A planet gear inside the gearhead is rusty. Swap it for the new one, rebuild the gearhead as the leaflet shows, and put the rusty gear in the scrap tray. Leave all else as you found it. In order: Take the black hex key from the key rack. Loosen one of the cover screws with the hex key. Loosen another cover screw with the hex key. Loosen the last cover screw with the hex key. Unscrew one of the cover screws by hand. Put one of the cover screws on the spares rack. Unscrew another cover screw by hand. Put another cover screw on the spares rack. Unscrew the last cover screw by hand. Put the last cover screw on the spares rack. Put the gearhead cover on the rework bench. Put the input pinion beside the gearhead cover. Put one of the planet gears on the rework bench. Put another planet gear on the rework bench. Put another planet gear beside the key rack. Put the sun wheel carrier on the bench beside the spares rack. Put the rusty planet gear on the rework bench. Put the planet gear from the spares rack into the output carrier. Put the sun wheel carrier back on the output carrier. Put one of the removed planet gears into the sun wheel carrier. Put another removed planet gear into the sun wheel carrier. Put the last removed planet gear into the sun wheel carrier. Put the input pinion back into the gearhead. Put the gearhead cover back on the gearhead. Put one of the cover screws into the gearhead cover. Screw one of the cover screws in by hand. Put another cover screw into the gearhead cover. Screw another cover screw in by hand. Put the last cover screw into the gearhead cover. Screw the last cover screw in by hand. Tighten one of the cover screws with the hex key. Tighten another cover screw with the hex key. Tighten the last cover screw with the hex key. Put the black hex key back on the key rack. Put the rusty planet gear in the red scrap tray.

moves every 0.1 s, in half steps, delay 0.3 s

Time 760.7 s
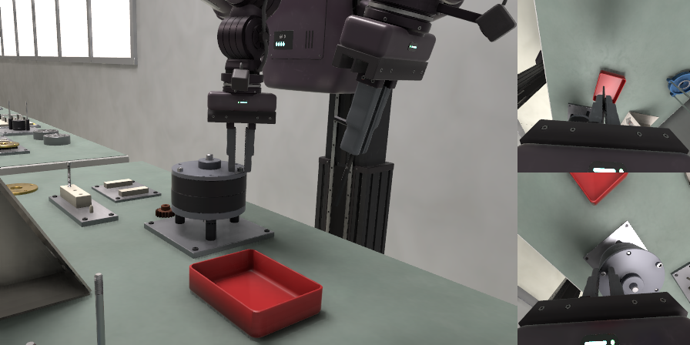C513 R494543440500600500402500481016e453449497 L526521370481597517434500425005e597446405

R500498503499390498500
R500498503500390500500
R501500504500392500500e530468496
R501498504500392500500
R501498502499390498500e519484498
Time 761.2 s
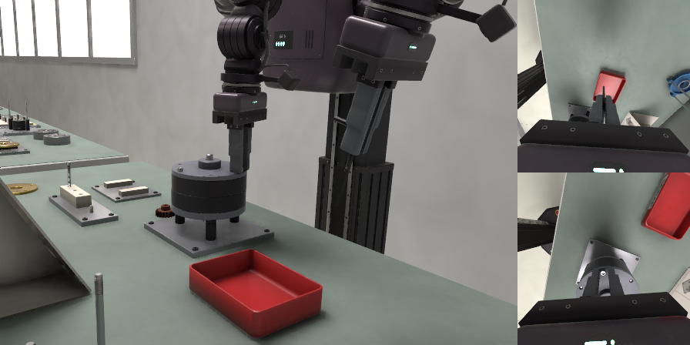C513 R493543440500600500468500405016e457440498 L526521370481597517434500425005e597446405

R501498502499390498500e506500498
R498498504500390500500e503504498
R498498504500390500500e500506497
R501500504499390498500e500506497
R502500503499390498500e500506497
